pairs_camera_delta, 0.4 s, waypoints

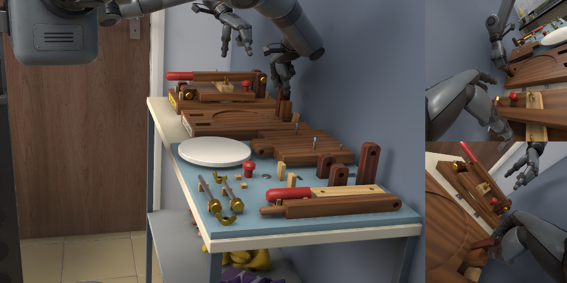R 204 -152 1413, 16 89 42, -25 -37 89, 17, tips 17 28 124, 25 62 125, 6 62 125, -14 43 57. L 82 -288 1580, 10 97 20, -74 -7 67, 71, tips 17 13 122, 29 -106 124, 6 -44 75, -13 -40 67. Base. Camera 1246, 6 -94 -34

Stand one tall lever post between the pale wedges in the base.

R: position x=+0 y=+0 z=-1 grip=+7 thumb thumb_x=+0 thumb_y=-4 thumb_z=+0 index index_x=+0 index_y=+4 index_z=+0 middle middle_x=+0 middle_y=+4 middle_z=+0 ring ring_x=+0 ring_y=-1 ring_z=+0 | L: position x=+0 y=+0 z=+0 grip=+1 thumb thumb_x=+0 thumb_y=+0 thumb_z=+0 index index_x=+0 index_y=+0 index_z=+0 middle middle_x=+0 middle_y=+0 middle_z=+0 ring ring_x=+0 ring_y=+0 ring_z=+0 | base forward=+0 left=+0 turn_left=+0.0
